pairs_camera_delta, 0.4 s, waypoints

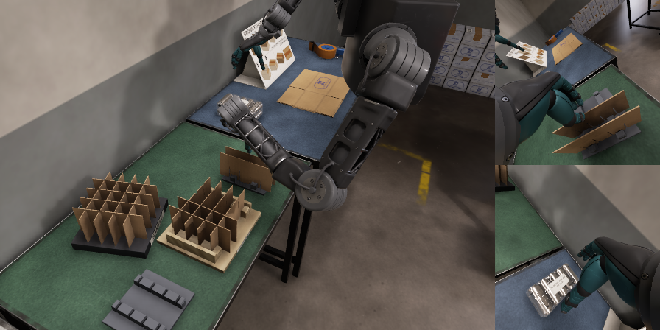R 6 -404 1475, -3 77 64, -100 -5 1, 96, tips 15 -12 123, 21 106 124, 4 106 125, -13 107 122. L 14 -59 1232, -3 77 64, -45 56 -70, 14, tips 15 -33 124, 23 -61 125, 6 -61 125, -10 -41 66. Camera 1678, 3 -77 -64

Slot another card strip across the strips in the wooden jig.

R: position x=+0 y=+0 z=+0 | L: position x=-1 y=+17 z=+12 grip=+1 thumb thumb_x=+0 thumb_y=+1 thumb_z=+0 index index_x=+1 index_y=+0 index_z=+0 middle middle_x=+0 middle_y=+0 middle_z=+0 ring ring_x=+0 ring_y=+0 ring_z=+0
